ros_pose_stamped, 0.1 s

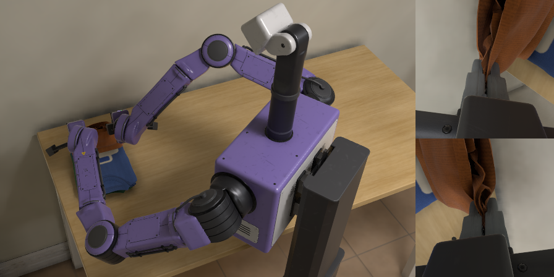R 618 -39 170, 66 -45 -60, 49 -35 80, 8. L 694 71 170, 66 -45 -60, -50 34 -80, 7. Base. Camera -351 963 1466, 38 -60 -70, -83 -55 3
right_pose: {position: {x: 0.6181, y: -0.0393, z: 0.1698}, orientation: {x: 0.794, y: 0.414, z: 0.207, w: 0.393}}
right_gripper: {position: 0.0076}
left_pose: {position: {x: 0.6941, y: 0.0705, z: 0.1699}, orientation: {x: -0.416, y: 0.792, z: -0.395, w: 0.207}}
left_gripper: {position: 0.0066}
base: {forward: 0.0000, left: 0.0000, turn_left: 0.000}

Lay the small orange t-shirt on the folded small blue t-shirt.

right_pose: {position: {x: 0.6015, y: -0.0275, z: 0.1545}, orientation: {x: 0.781, y: 0.408, z: 0.220, w: 0.419}}
right_gripper: {position: 0.0042}
left_pose: {position: {x: 0.6774, y: 0.0823, z: 0.1547}, orientation: {x: -0.410, y: 0.779, z: -0.420, w: 0.220}}
left_gripper: {position: 0.0041}
